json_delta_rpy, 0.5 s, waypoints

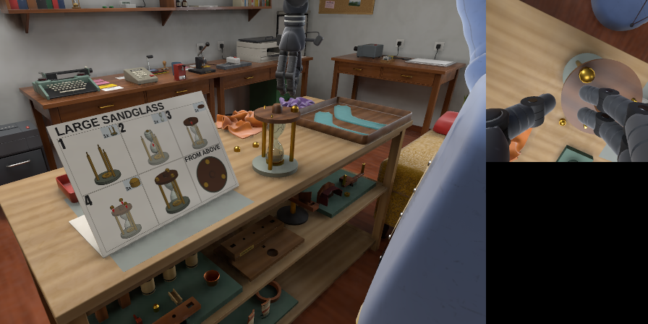R 635 -246 258, 1 0 -100, -32 95 -1, 28, tips 0 -26 177, 15 24 178, -15 25 178. Base. Camera 25 578 493, 63 -64 -44, -71 -70 -1

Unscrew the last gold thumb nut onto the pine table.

{"arm": {"position": {"x": -34.0, "y": 14.8, "z": -17.8}, "rotation": {"roll": 0.3, "pitch": 0.7, "yaw": -6.0}, "thumb": {"thumb_x": 0.0, "thumb_y": 0.0, "thumb_z": 0.1}, "index": {"index_x": 0.0, "index_y": 1.0, "index_z": 0.0}}, "base": {"forward": 0.0, "left": 0.1, "turn_left": 0.0}}
